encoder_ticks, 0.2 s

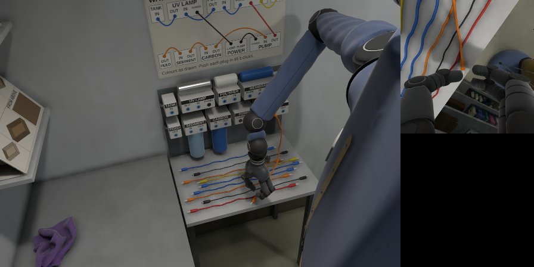R joints 66 71 -118 113 -43 -25 -34, 427 -480 789, 0 1 -100, -92 39 1, 16, tips 0 -20 159, 15 19 160, -15 19 160. Torso joints 936. Base. Camera 155 474 1883, 38 -70 -61, -91 -41 -9
2797,2854,702,3339,1555,1758,1667,16,0,-20,159,15,19,160,-15,19,160,936,0,0,2048

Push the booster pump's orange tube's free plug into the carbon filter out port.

2803,2842,702,3337,1548,1758,1591,17,0,-21,159,15,19,160,-15,18,160,936,0,0,2048
